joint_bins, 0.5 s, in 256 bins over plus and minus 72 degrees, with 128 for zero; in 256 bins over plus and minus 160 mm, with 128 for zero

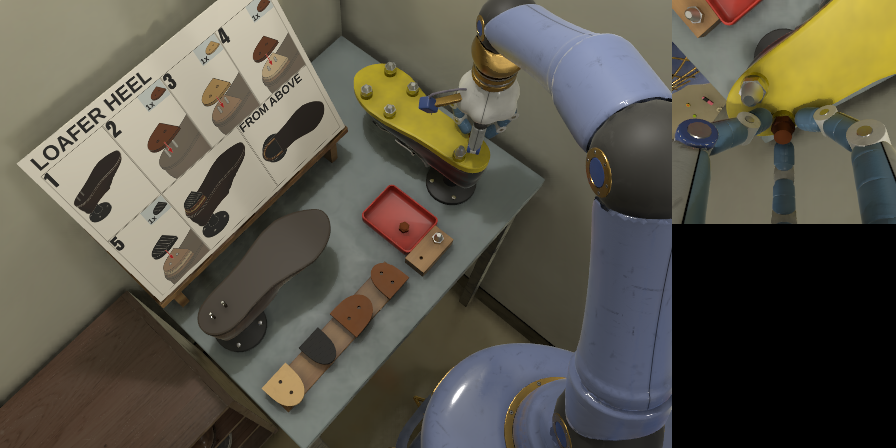R joints 36 25 -1 100 0 55 27, 427 -274 153, -1 0 -100, 44 -90 -1, 23, tips 0 -20 147, 17 9 146, -18 10 147. Torso joints 513. Base. Camera 206 227 1008, 30 -26 -92, -74 -68 -5

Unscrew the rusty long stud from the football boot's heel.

128 128 128 128 128 128 128 4 128 132 128 125 127 128 134 125 127 128 128 128 128
